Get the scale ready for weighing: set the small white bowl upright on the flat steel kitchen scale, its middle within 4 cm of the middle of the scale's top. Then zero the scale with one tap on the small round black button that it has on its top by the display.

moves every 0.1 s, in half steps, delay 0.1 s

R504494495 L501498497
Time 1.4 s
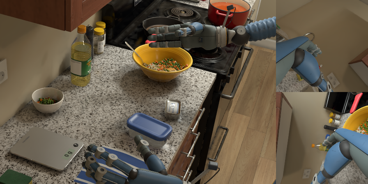C533 R544705674415489448448542575153t526483696i537667699m507668700r478668694e722673686 L503721509437485576573522565154t526517696i537333699m507332700r478331694e552710382

R491500487504502498500
R465508473506504495500
R436518455512506489500e374388510
R408526438518510484500e335372505 L500498496
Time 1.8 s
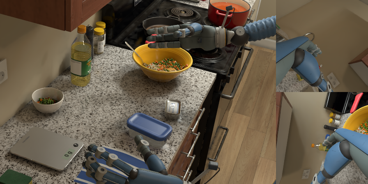C533 R542706672415491449450541576153t526483696i537667698m507668700r478668694e720671686 L503721509437485576573523565154t526517696i537333699m507332700r478331694e552710382

R390534429523512479500e308378495
R383540424527514474500e294392482
R379544421529516473500e291412472
R379544421532516470500e291426459
